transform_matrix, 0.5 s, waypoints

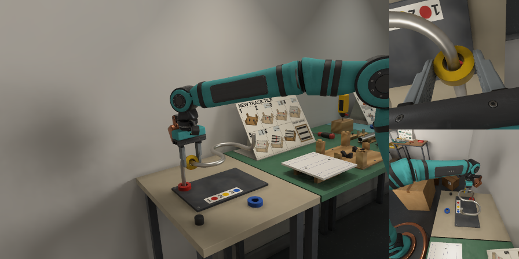R 776 72 150, 0 0 -100, 46 89 0, 50. Camera 251 832 501, 53 -81 -25, -84 -53 -9
matrix: -0.890 0.456 0.001 0.776 0.456 0.890 -0.001 0.072 -0.001 -0.001 -1.000 0.150; gripper: 0.050

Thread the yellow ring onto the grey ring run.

matrix: -0.878 0.479 -0.001 0.833 0.479 0.878 -0.001 0.042 0.001 -0.002 -1.000 0.147; gripper: 0.047
